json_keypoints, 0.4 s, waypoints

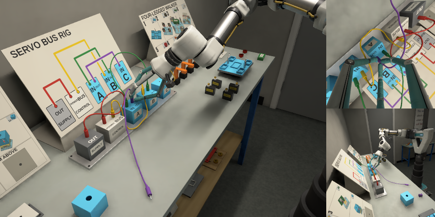R 694 10 99, 64 23 -74, 69 24 68, 9, tips 0 -17 199, 7 3 194, -7 3 195. Base. Camera 215 674 610, 39 -72 -57, -88 -47 -1
{"arm": {"points": [617.2, -17.5, 187.0, 683.6, 6.8, 89.0, 703.7, 13.9, 108.6], "thumb": [0.0, -17.5, 199.5], "index": [7.2, 2.8, 194.1], "middle": [-6.8, 3.1, 194.7]}, "base": [0.0, 0.0, 0.000]}

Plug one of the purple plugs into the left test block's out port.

{"arm": {"points": [605.8, -22.9, 201.9, 663.2, -1.8, 95.1, 701.3, 11.6, 132.3], "thumb": [0.0, -21.4, 199.5], "index": [20.9, 12.4, 200.1], "middle": [-20.2, 11.9, 199.9]}, "base": [0.0, -0.1, 0.000]}
